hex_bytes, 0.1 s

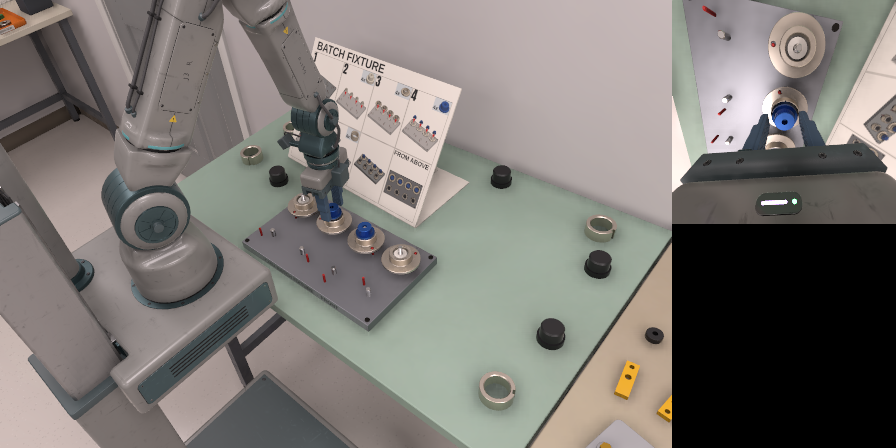R -104 773 876, 1 100 -1, 47 1 88, 42. Base. Camera 850, -8 68 73, 99 12 0

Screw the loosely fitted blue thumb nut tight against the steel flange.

8008007FA80281C76D9D5800800800
